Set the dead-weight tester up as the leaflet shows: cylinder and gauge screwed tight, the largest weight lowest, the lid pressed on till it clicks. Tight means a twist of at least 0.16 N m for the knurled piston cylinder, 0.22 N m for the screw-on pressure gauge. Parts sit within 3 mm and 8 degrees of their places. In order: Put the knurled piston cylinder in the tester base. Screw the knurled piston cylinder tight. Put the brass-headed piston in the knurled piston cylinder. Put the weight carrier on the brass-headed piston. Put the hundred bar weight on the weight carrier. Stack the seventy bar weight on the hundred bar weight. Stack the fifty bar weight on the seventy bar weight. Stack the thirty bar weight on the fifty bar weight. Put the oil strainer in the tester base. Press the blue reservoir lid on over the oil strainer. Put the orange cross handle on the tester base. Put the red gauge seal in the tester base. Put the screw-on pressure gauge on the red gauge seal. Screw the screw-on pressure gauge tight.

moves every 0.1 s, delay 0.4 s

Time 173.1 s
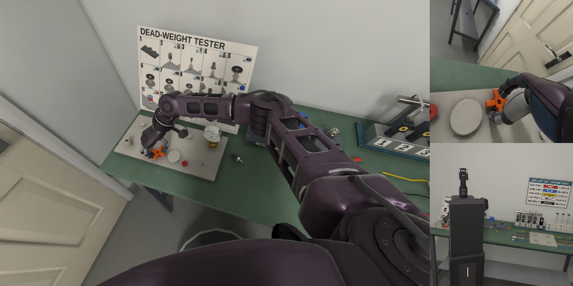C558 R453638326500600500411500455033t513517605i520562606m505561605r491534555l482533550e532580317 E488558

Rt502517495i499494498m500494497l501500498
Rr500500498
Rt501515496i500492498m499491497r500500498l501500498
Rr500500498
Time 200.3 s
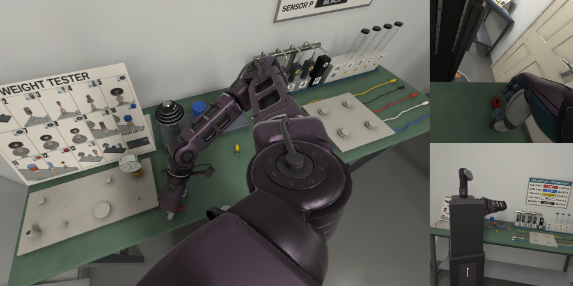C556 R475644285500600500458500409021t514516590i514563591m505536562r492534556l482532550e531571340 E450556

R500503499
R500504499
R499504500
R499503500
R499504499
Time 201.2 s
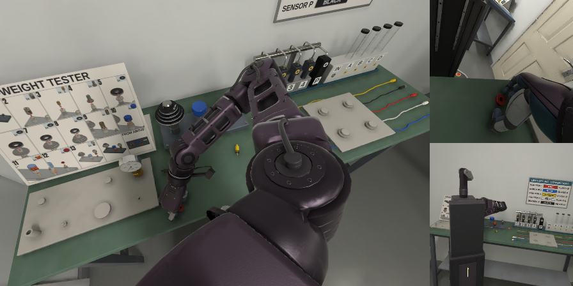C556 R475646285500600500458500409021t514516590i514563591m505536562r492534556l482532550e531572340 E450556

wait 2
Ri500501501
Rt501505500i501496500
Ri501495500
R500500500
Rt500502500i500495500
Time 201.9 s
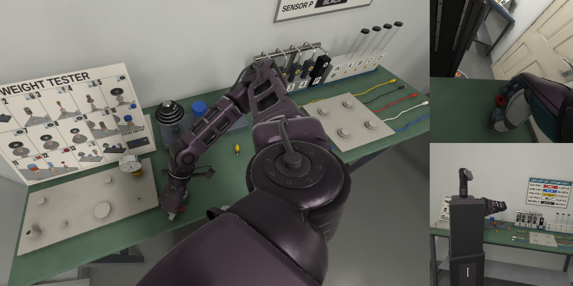C556 R475646285500600500458500409020t513516590i514562592m505536562r492534556l482532550e531572340 E450556

Ri500495500
Rt500502500i500495500
Rt500503500i500495500
Rt500501500i500499500
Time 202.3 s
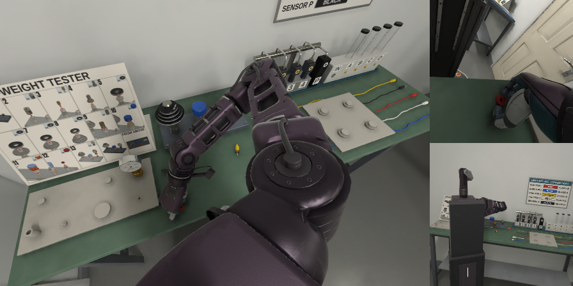C556 R475646285500600500458500409013t514521590i515557591m505536562r492534556l482532550e531572340 E450556

R500501499t500502499i500498499m500500499r500500499l500501499
Rt501503498i501497498m500500497r500500497l500500498
hold
Rt500503499i501495499m500500497l501500498
Rm500500497r500500498l501500498
Ri500496499r500500498
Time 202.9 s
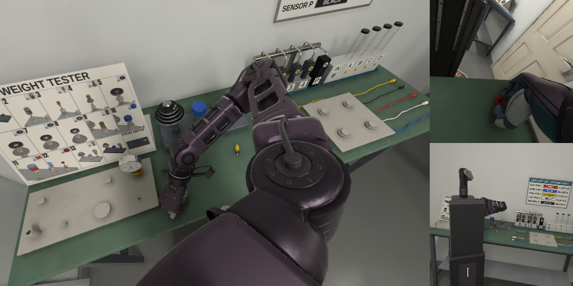C556 R475646286500600500458500409009t514523590i515553591m506536562r492534555l482533550e531572340 E450556

Rm500500497r500500498l500500498
R499501499t500503499i501496498r500500498
Rr500500498
Rm500501498l500501499
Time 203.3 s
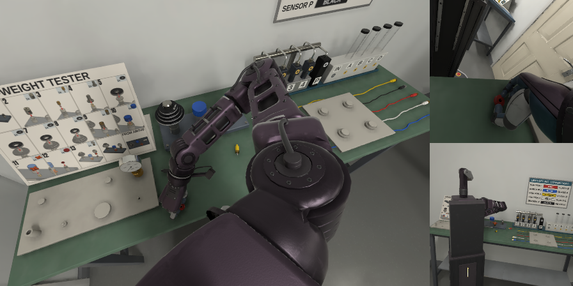C556 R475646286500600500458500409008t515524590i515552591m506536558r492534552l483533547e531572340 E450556

hold
R500501499
Rr499501499l500501499
hold
R500499499
R500495499
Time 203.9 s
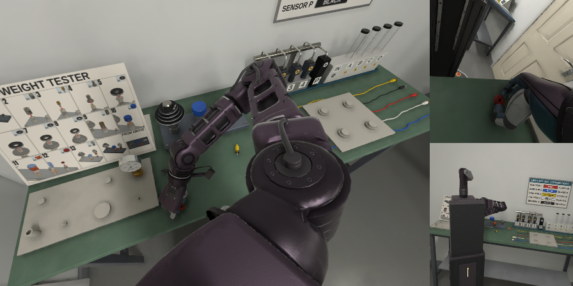C556 R475646286500600500458500409008t515524590i515553591m506537554r492534550l482534545e531572340 E450556

R500491499t500502499i500496499r500501499
R499488499t500501499i500497499m500500501r500501500
R502484505500502500500m500500502r500500501l500500501
R508475518500506500500t500502500i500497500r500500502
R514469532500510500500m500500502l500499502
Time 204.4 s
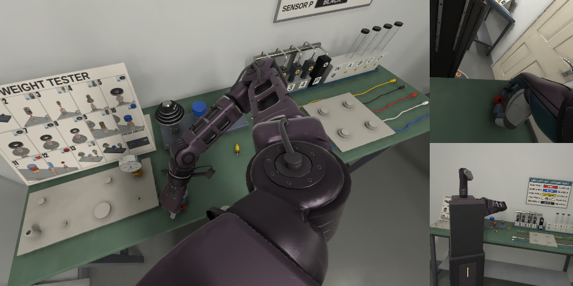C556 R475645285500600500458500409008t514524591i515553591m506537554r491535549l482534544e531572340 E450556

R498506493500498500500t500504501i500497501m500499507r500499506l501498505
Rt500504501i500496501
Rt500504500i500496501
Rt500504500i501495500
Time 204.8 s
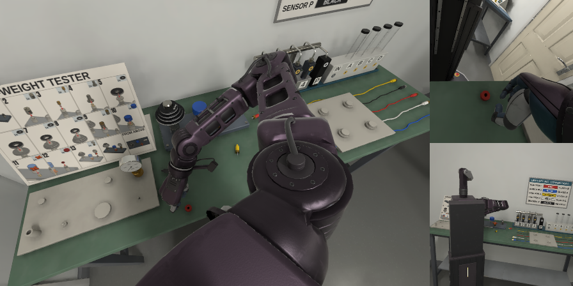C556 R477638290500600500453500412005t515526590i515549591m506537556r491535550l482534545e536568340 E450556

Rt500504499
R503500498t500494500i499510500
R505501496t499486500i497519500
R509502493t499486500
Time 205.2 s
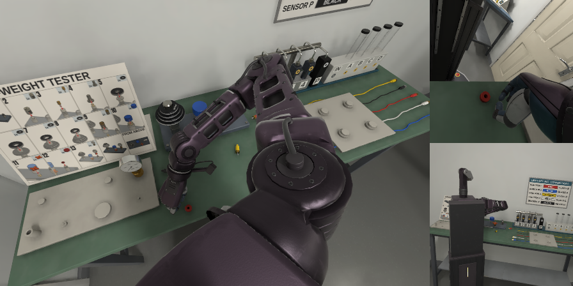C556 R476641287500600500456500410000t515530591i516545592m506536562r491534555l482532550e535570340 E450556

R512504491
R512505492i500503499
R508507494
R503509497
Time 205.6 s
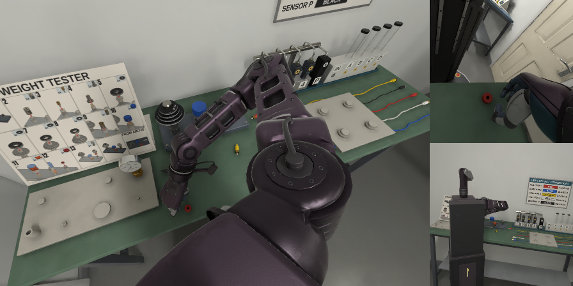C556 R477641286500600500456500410011t514523591i514557592m506536562r491534555l482532550e535570340 E450556

R500508499
R499506499
hold
hold
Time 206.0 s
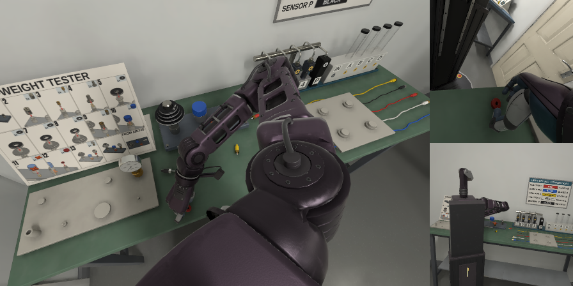C556 R480643284499600500456500410019t514517590i514562591m506536562r491534555l482532550e537571339 E450556

hold
hold
R500501500
R500503500
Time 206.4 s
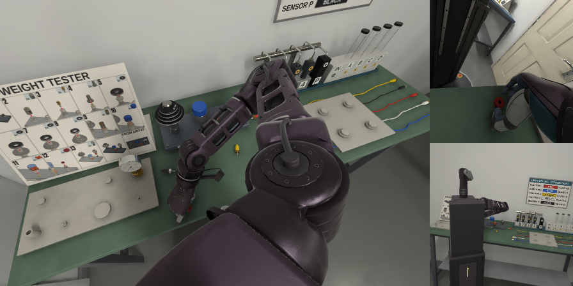C556 R480645284499600500456500410019t514517590i514562591m506536562r491534555l482532550e537572339 E450556

R500504499
R499504499
hold
R500500499
hold
Ri499500501
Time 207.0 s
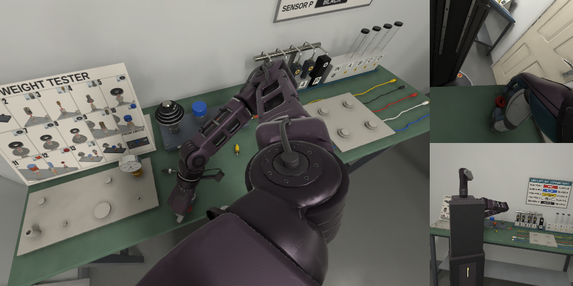C556 R480646284499600500456500410019t514517590i514562591m506536562r491534555l482532550e537572339 E450556

hold
Ri500500501
hold
Rt500505500i500495501
Rt501505500
Ri501495500
Ri501495500
Rt500502500i501495500
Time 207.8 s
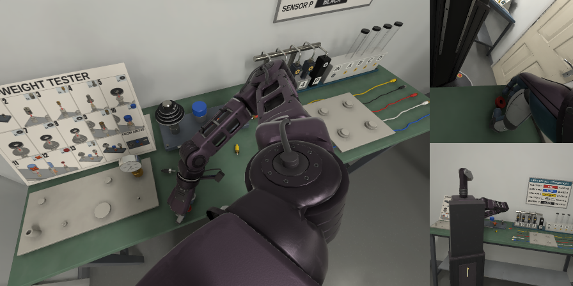C556 R481646284499600500456500410019t514517590i514561591m506536562r491534555l482532550e537572339 E450556

Rt500502500i500495500
Ri500500501
Rt500501499i500499499m500500499
Rt500503498i500497498m500500497r500500497l500500498
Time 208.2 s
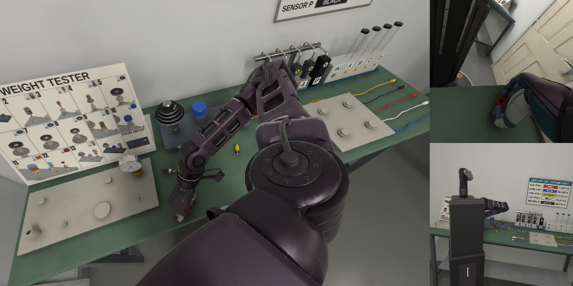C556 R481646284499600500456500410012t515522590i515556591m506536562r491534555l482532550e537572339 E450556

hold
Rt500503499i501495499m500500497
Rm500500497r500500498l501500498
Rr500500498
Rm500500497r500500498l501501498
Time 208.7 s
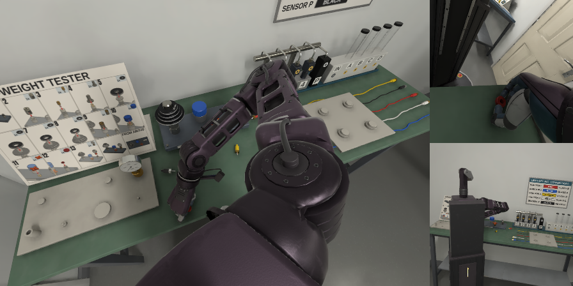C556 R481646284499600500456500410009t514523590i515553591m506536561r491534555l482532549e537572339 E450556

hold
Rm500500498r500501498l500501499
R500500499
R500498499
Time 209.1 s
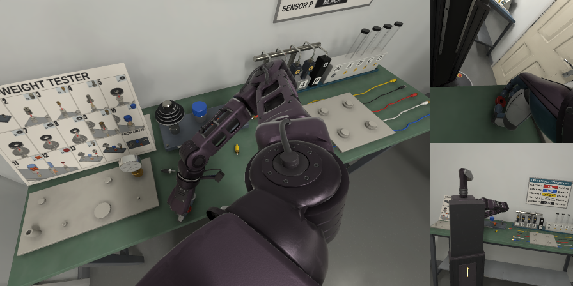C556 R481646284499600500456500410008t515524590i515553591m506536557r492534551l483532546e537572339 E450556

R500495499i500496499m500501500r500501499l500501499
R499493499
R499494499t500502499
Ri501496498
hold
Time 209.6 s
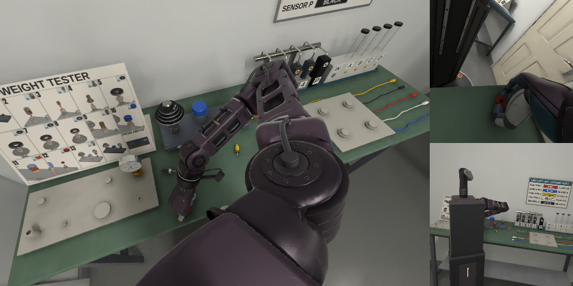C556 R481646284500600500456500410008t515524590i515553592m506536555r492535549l482534545e537572339 E450556

hold
R500497499
R500492501500501500500
R503480511500504500500
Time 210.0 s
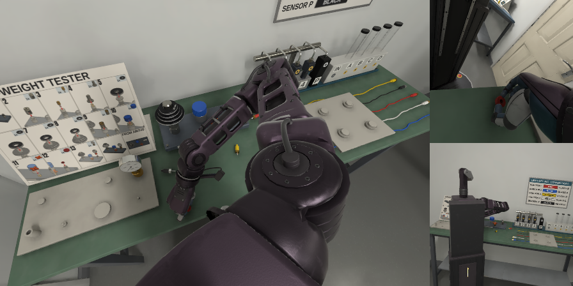C556 R481644284500600500456500410008t515524590i515553592m506537555r492535549l482535544e537571339 E450556

R507470523500507500500
R512465534500510500500
R515466540500512500500
R517467542500513500500
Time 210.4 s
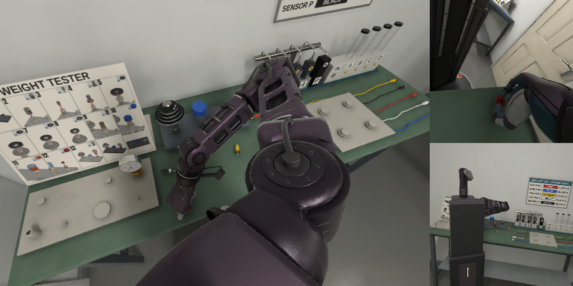C556 R481642284499600500456500410008t515524590i515553592m506537555r492535549l482535544e538571339 E450556

R517468542500514500500
R516473544500515499500
R515479547500517499500
R515486550500518500500
